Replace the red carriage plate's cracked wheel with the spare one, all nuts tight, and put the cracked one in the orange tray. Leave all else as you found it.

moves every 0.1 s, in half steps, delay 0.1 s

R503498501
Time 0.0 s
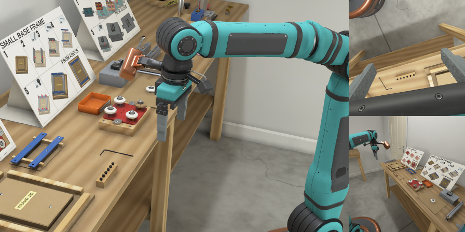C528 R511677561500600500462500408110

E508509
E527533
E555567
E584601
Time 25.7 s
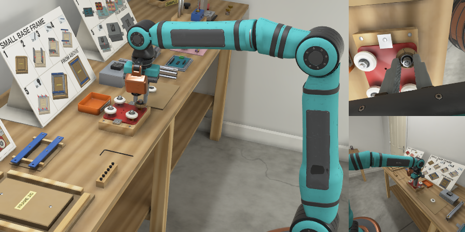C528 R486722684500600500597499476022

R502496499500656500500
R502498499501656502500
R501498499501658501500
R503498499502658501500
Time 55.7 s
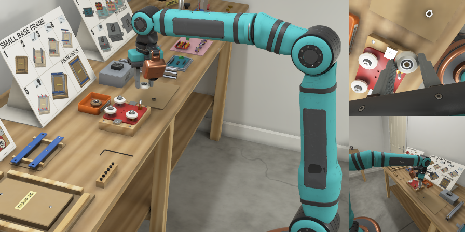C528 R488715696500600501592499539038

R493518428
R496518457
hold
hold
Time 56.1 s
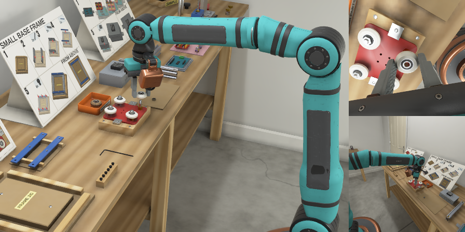C528 R486717685500600501592500539038

hold
hold
R503504499
R502508501
R502512501
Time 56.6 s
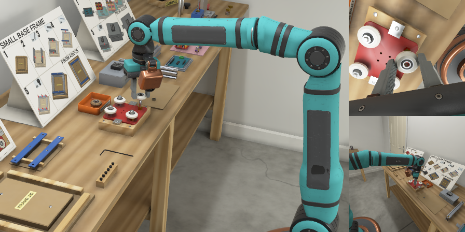C528 R486718684500600500592500539038

R502514501
R503516499
R503520499
R503522499
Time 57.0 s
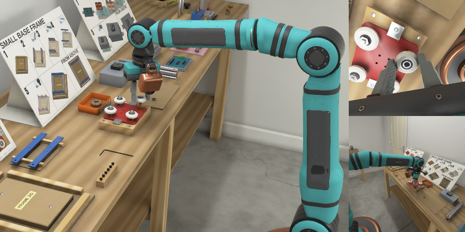C528 R486721684500600500592500539038

R503524499
R503522499
R503520499
hold
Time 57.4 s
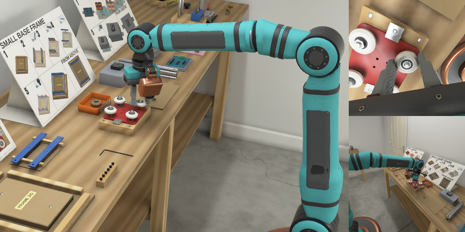C528 R486725684500600500592500539038

hold
hold
R503500499500500500514
R503500499500500500510
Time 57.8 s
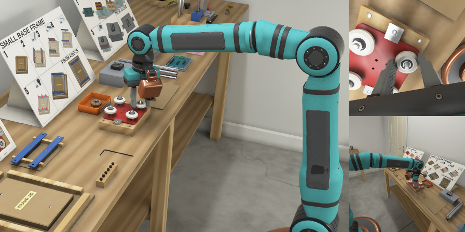C528 R486726684500600500592500539040

R500500500
R500498500
R500496500
R503482499
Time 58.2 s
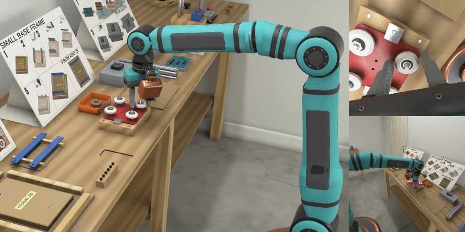C528 R486726684500600500592500539048

R502466501
R505450504
R507444514
R515450541500498500500
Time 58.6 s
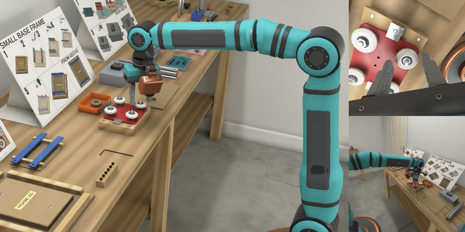C528 R486721685500600500592500539048

R524460571500496500483
R533476603500492500500
R541488622500492500500
R543502630500490500500
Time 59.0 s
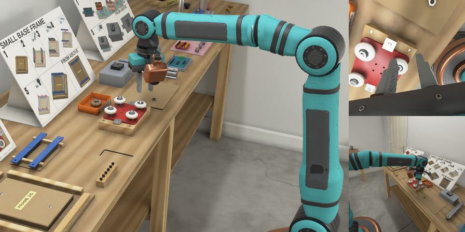C528 R490716695500600500591500541031

R545516628500490500500
R537542604501490498500
R527564573
R515572541503494499500
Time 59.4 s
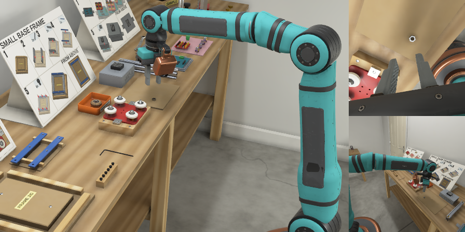C528 R496719714500600499589501546031

R509564518
R505540507
R504520500
hold
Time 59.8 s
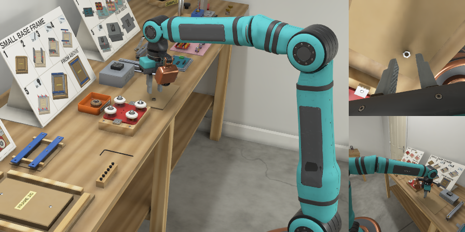C528 R497729718500600500588500548031

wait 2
R501498498
R501500498
R501514498
R501528498
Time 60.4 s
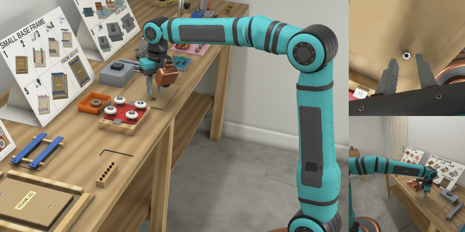C528 R497729718500600500588500547031

R502538496
R502538496
R501526498
hold
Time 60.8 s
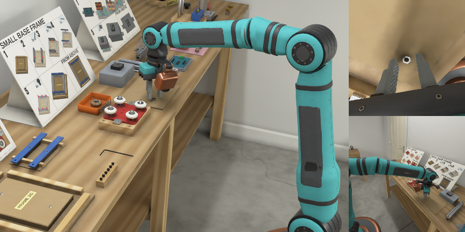C528 R497735718500600500588500547031

R501504498
hold
R501498498500500500469
hold
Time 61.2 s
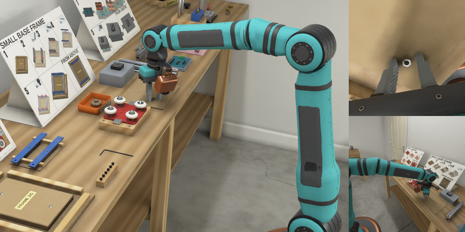C528 R497736718500600500588500547031

hold
hold
R501496498
R501486498
R501474498
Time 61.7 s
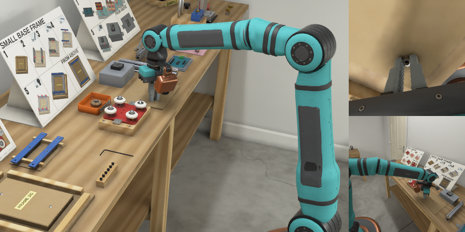C528 R497736718500600500588500547012

R501464498
R501460498
R501468498
hold
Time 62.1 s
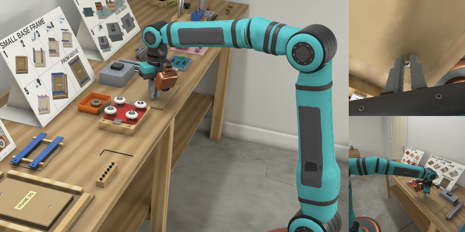C528 R497732718500600500588500547012

hold
hold
hold
R503480499500498500500
R502458496500494500500
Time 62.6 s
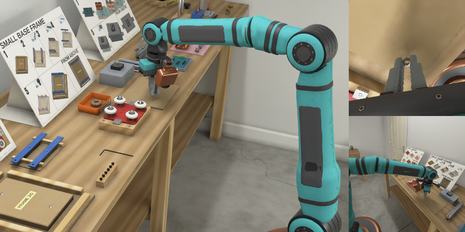C528 R497730718500600500588500547012

R498432487500488500500
R492416473500482500500
R483424442500476500500
R473442409500472500500
